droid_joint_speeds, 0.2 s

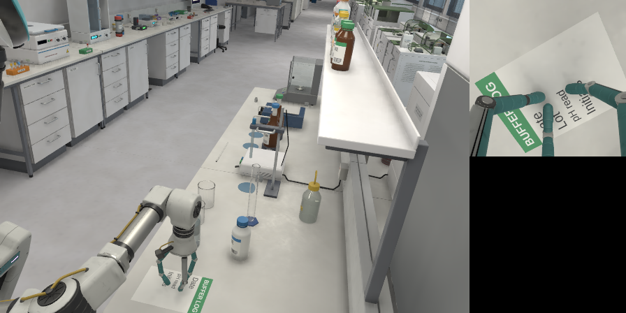R joints 128 2 -84 82 112 -100 -37, 606 150 23, -5 0 -100, -50 87 3, 25, tips 0 -11 199, 31 18 199, -9 6 200. Torso joints 132. Base. Camera 889 -651 890, -16 88 -45, 97 21 7

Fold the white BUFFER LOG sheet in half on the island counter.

[-0.01, 0.01, -0.01, 0.01, -0.01, 0.02, 0.00, 0.85, 0.000, 0.000, 0.000, 0.000, 0.000, 0.000, 0.000, 0.000, 0.000, 0.000, 0.000, 0.000, 0.00]
